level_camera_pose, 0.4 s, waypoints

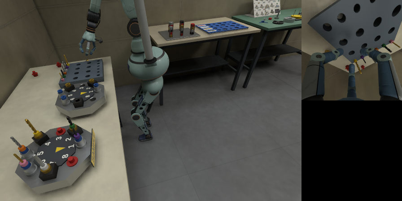R -498 452 1138, -37 90 -25, -59 -43 -68, 49, tips 0 -32 147, 28 16 147, -28 16 146. Base. Camera 1437, -3 63 77, 100 5 0
R376613534463590475441457432049t500500500i500500500m500500500 B500500500

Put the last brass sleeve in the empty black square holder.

R366621555457583465438444444049 B499500500
